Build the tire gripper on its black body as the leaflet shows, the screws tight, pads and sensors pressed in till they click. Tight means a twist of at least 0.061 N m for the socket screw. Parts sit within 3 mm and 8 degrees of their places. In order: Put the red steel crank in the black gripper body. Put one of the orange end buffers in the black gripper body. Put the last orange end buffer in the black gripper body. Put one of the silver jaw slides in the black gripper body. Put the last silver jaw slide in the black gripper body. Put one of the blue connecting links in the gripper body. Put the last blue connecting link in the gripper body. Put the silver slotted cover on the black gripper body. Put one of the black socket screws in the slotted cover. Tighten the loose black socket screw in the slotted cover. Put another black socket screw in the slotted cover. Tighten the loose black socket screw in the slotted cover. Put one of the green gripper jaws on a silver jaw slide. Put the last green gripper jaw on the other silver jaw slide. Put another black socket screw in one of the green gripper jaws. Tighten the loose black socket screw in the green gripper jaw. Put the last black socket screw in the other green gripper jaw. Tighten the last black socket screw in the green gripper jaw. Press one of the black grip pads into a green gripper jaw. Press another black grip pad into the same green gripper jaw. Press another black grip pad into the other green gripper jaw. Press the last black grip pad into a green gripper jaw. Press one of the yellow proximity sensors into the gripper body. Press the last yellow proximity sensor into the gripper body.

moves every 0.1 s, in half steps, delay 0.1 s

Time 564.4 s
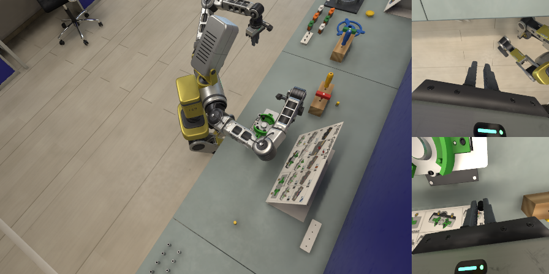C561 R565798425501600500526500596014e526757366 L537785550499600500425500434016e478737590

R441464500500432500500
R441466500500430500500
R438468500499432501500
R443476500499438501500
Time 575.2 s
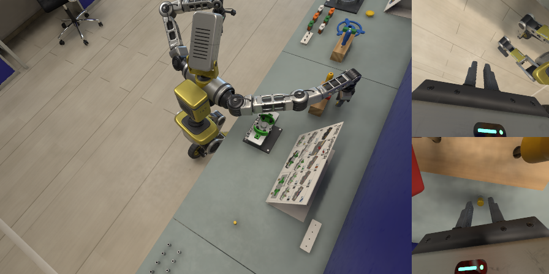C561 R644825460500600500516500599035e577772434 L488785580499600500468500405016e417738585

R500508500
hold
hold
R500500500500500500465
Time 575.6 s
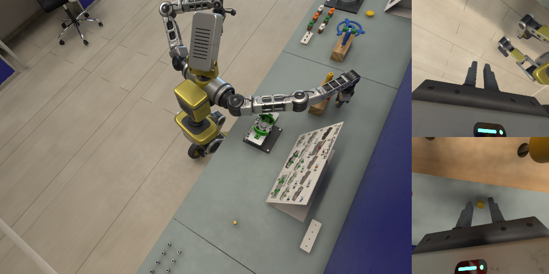C561 R644826460500600500516500599035e577773434 L488785580499600500468500405016e417738585

hold
hold
hold
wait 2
R500470500
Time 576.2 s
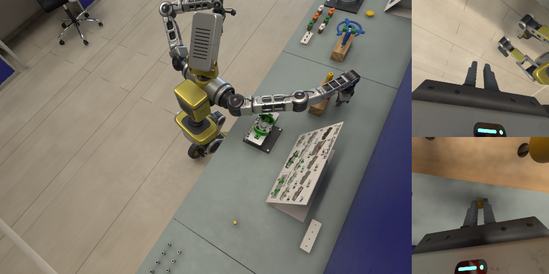C561 R644826460500600500516500599013e577773434 L488785580499600500468500405016e417738585

R500444500
R499454501
hold
hold
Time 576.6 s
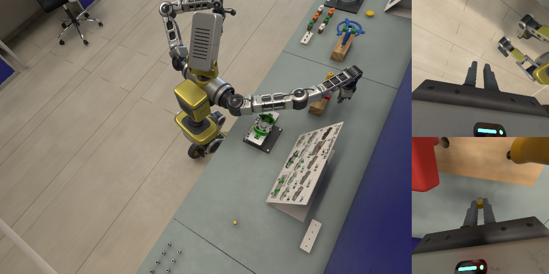C561 R644818460500600500516500599013e577769435 L488785580499600500468500405016e417738585

hold
R500498500
R500486503504498499500
R495458507513494499500
R488418511523490495500
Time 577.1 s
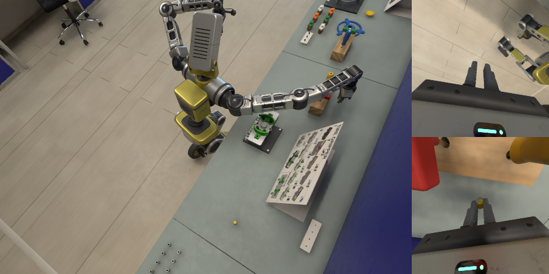C561 R644816460501600502515498599013e576768433 L488785580499600500468500405016e417738585

R480382513530486491500e484454441
R468360510533482489500
R460360501533480486500
R458378493529480487500
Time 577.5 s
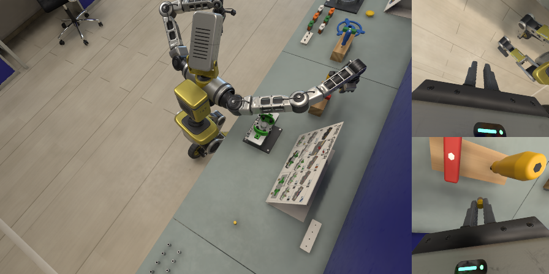C561 R639791463507597524503476597013e572759419 L488785580499600500468500405016e417737585

R464410490520484490500
R479450495512492495500
R493482498
R500498500
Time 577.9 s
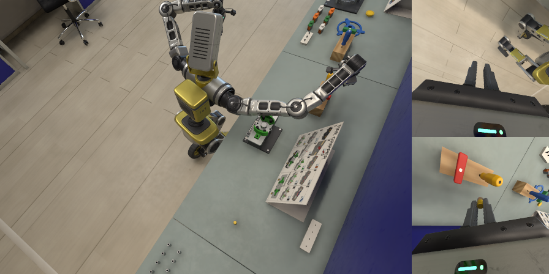C561 R633774461510592537492464593013e570757413 L488785580499600500468500405016e417737585

hold
hold
R499500501
R494496511499500499500
R480490529496500501500e497488506
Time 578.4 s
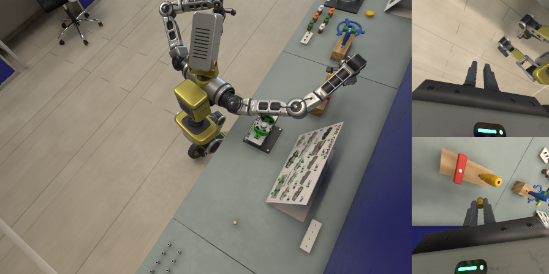C561 R632774461510592537492464593013e570757413 L488785580499600500468500405016e417737585

R462484551491500502500e495474513
R442482567487500504500e495468515
R422484577483502505500e492466518
R406492578481506506500e489462518
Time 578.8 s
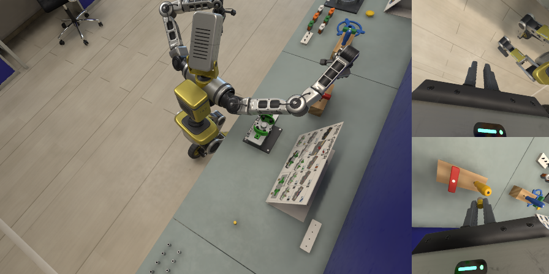C561 R623771473509595530493471595013e569751417 L488785580499600500468500405016e417737585

R395502569481508506500e487460515
R389512556480510508500e483458511
R388522538480512508500e481460506
R393530522481514509500e482466501
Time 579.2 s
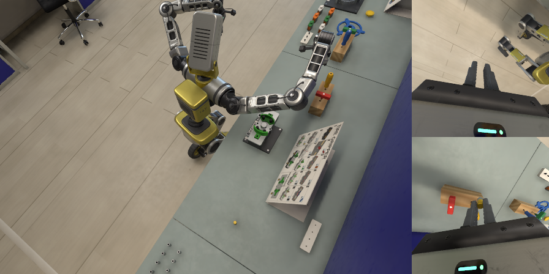C561 R600772487506599515501485599013e565742419 L488785580499600500468500405016e417738585

R402534509484516509500e482472498
R417532498486516508500e482476495
R435526492490514507500e485482492
R454520491494510505500e490488493
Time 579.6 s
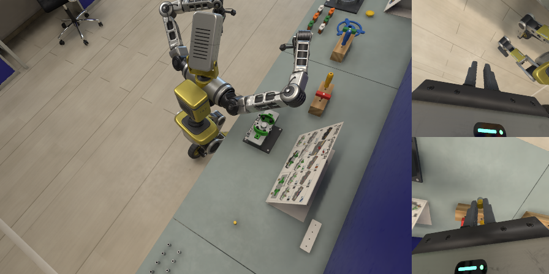C561 R581779488502600503512497599013e561737418 L488785580499600500468499405016e417738585

R475512493496506504500
R490506498
hold
hold
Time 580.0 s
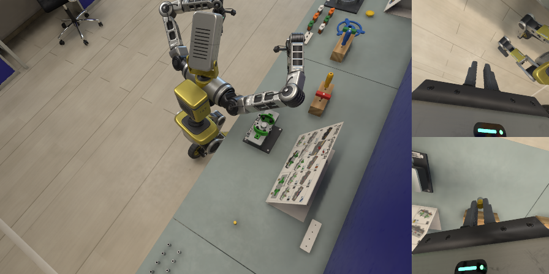C561 R576781487500600500516500599013e561736417 L488785580499600500468500405016e417737585

hold
hold
R501498499e504508499
Re507512499
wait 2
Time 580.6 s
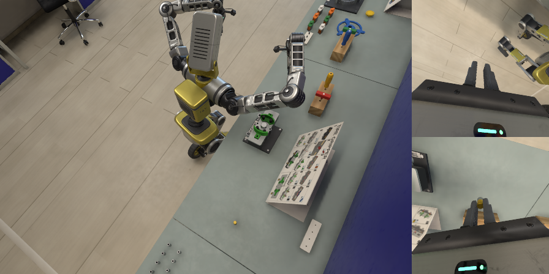C561 R576781487500600500516500599013e562738417 L488785580499600500468500405016e417738585

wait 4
B500500498
B500500493
B500500485
B500500477
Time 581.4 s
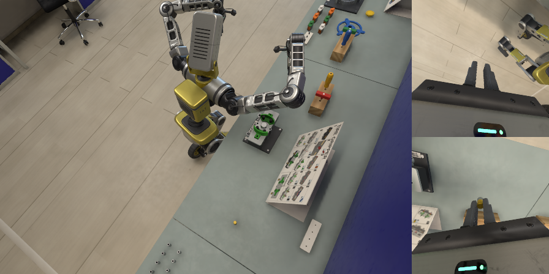C561 R576781485500600500518500598013e561738415 L489785580499600500467500406016e419738585

L501500499 B500500469
B500500461
R500500497 B500500454
B500500448
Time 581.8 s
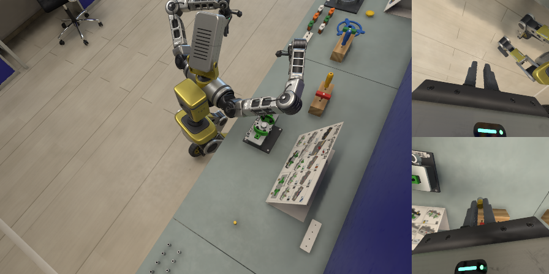C561 R577781473500600500527500596013e553738404 L500785576499600500458500409016e432737589

B500500442
B500500436
L501500499 B500500431
B500500426
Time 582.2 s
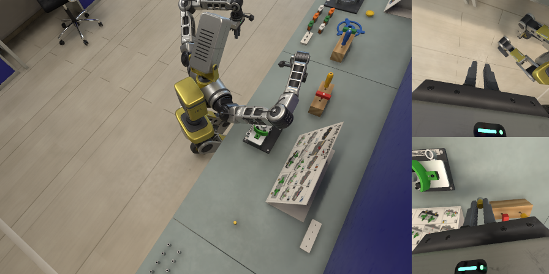C561 R575781452500600500544500590013e539738387 L517785567499600500442499418016e454737591

B500500423
B500500420
B500500418
R499500499 B500500416
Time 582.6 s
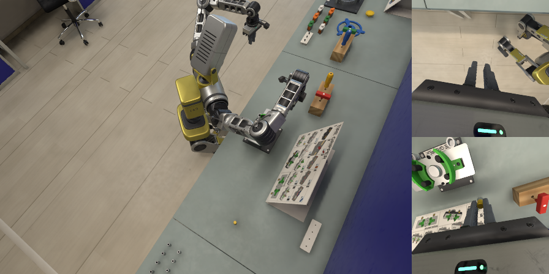C561 R567781425500600500564500577013e516738370 L538785550499600500425499434016e482737589

B500500416
B500500416
B500500417
B500500418
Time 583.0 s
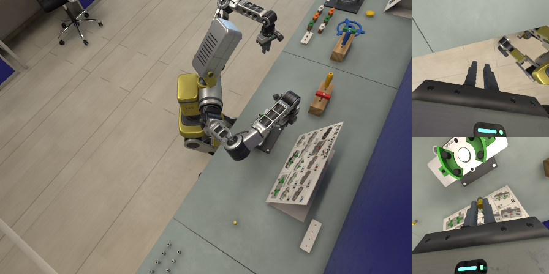C561 R551781399500600500581500559013e488738358 L554785527499600500411499455016e510737579

B500500421
B500500424
B500500428
B500500432
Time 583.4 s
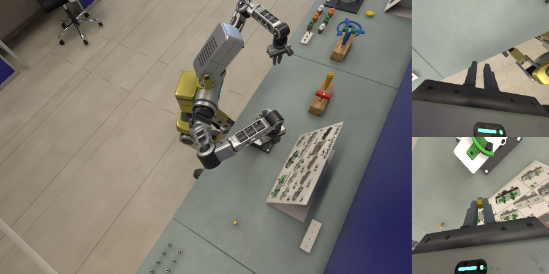C561 R531781379500600500592500538013e461738354 L564785503499600500403499477016e533737564

B500500438
R501500501 B500500444
B500500450
L501500501 B500500457
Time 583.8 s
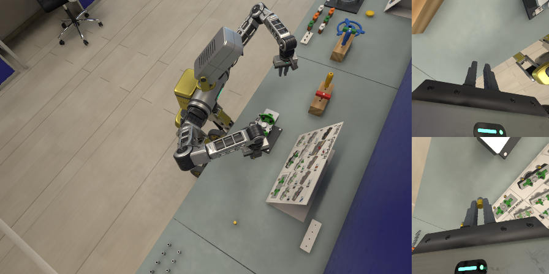C561 R513781367500600500598500521013e441738355 L568785483499600501400500495016e547737549

B500500464
B500500472
B500500480
R503500500 B500500488
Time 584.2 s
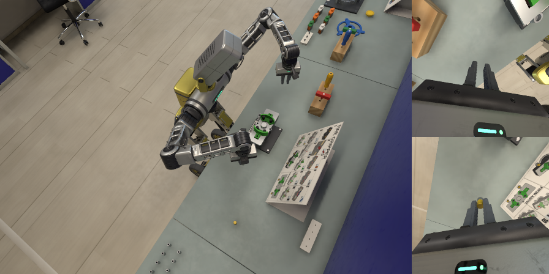C561 R502781362500600500599500511013e431738357 L568785472500600501400500505016e554737541

L500500503
hold
hold
hold
